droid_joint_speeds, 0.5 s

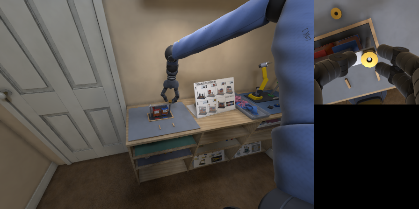R joints 130 30 -142 100 -56 29 -95, 804 -269 164, 0 0 -100, -37 -93 0, 30, tips 0 -27 177, 15 25 178, -15 25 178. Torso joints 599. Camera 142 -24 630, 79 -17 -59, -21 -98 0

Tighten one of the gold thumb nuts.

[0.08, -0.07, -0.15, 0.04, 0.17, 0.04, -1.74, 0.80, 0.000, 0.000, 0.000, 0.000, 0.000, 0.000, 0.000, 0.000, 0.000, -0.003]
